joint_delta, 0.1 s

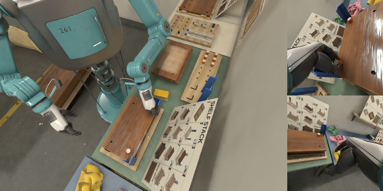R joints 17 30 -25 124 24 -84 44, 433 -163 221, -1 25 -97, 100 -1 -1, 47, tips 16 4 125, 16 89 125, 6 44 74. L joints 27 27 -47 105 7 -79 44, 469 160 133, 1 10 -99, -100 6 0, 11, tips 15 -33 125, 24 -60 126, 6 -59 125. Torso joints 440. Base. Camera 719 62 808, -43 13 -89, 41 91 -6

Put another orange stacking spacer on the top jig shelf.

R500500500500500500500499t500500500i501500500m500500500 L499500500499499502500489t502488497i498507497m500503499 B500500500
